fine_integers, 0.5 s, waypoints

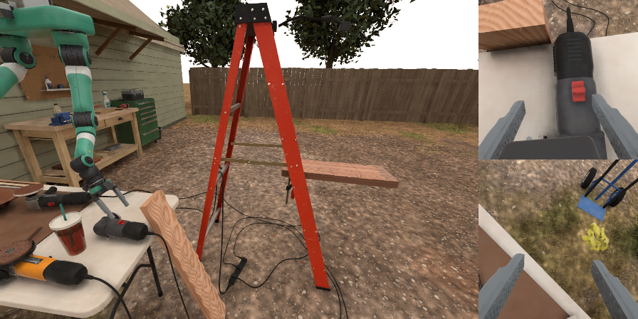R 598 -94 1030, 59 28 -75, 70 -65 31, 80. L 227 519 824, -6 48 -87, 99 13 0, 80. Base. Camera 782 1235 1369, -89 -26 -37, -29 96 1
59815,-9417,102996,26195,13094,10964,7992,22653,51897,82438,-17957,-20414,-4671,7958,0,0,0

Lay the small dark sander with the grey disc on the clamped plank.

59802,-9431,102981,26199,13093,10965,7992,25196,54995,84628,-18101,-20300,-4708,7957,-6,-11,2
